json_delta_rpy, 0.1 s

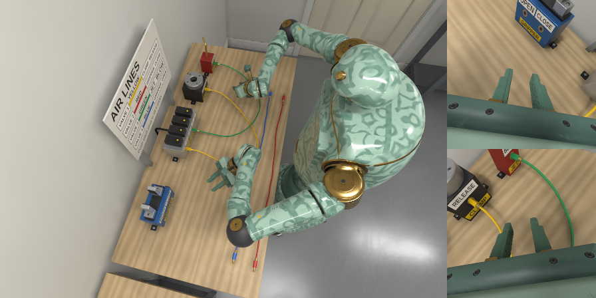R 457 -268 100, 53 -49 -69, -68 -74 0, 30. L 452 233 107, 59 48 -65, 64 -77 2, 30. Base. Camera 300 517 1147, 13 -39 -91, -97 -24 -4

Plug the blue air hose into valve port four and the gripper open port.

{"right": {"position": {"x": -11.7, "y": -0.5, "z": -2.4}, "rotation": {"roll": 0.0, "pitch": -0.3, "yaw": -4.2}}, "left": {"position": {"x": -10.8, "y": 14.0, "z": -2.3}, "rotation": {"roll": -0.1, "pitch": 0.4, "yaw": 4.3}}}
